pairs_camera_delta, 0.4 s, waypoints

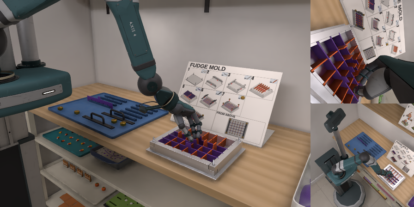R 128 110 823, 36 93 -4, 69 -24 68, 13, tips 15 33 125, 23 61 126, 7 61 125. Base. Camera 1309, 0 -95 -33

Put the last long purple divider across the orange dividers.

position x=-55 y=-75 z=+113 rotation rx=+13.2 ry=+0.6 rz=+12.4 grip=+1 thumb thumb_x=+0 thumb_y=+0 thumb_z=+0 index index_x=+0 index_y=+0 index_z=+0 middle middle_x=+0 middle_y=+0 middle_z=+0 | base forward=+0 left=+0 turn_left=+0.0
